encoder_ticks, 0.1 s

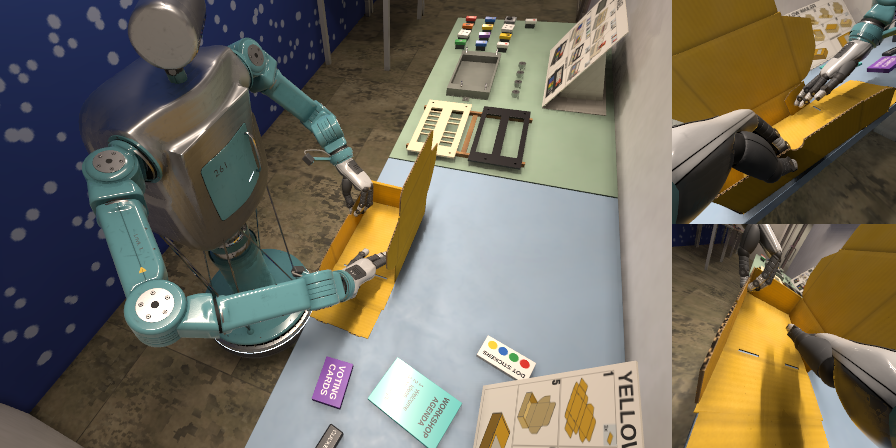R joints 80 44 -90 87 106 -36 -33, 542 -122 787, -6 19 -98, 47 87 14, 27, tips 55 104 74, 26 141 100, 5 151 103. L joints 34 28 -41 128 22 -80 54, 460 62 835, 1 -35 -94, -99 14 -6, 0, tips 16 -39 124, 20 -51 124, 5 -50 125. Torso joints 231. Base. Camera 763 -569 1590, -33 57 -75, 91 39 -11
2957,2544,1026,3037,3257,1634,1669,27,55,104,74,26,141,100,5,151,103,2432,2364,1584,3504,2302,1134,2660,0,16,-39,124,20,-51,124,5,-50,125,231,0,0,2048

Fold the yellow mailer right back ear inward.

2926,2562,1073,3009,3322,1569,1514,28,55,104,74,27,144,96,3,152,103,2426,2363,1579,3495,2297,1139,2659,0,19,-73,107,20,-33,114,5,-38,118,230,0,0,2048
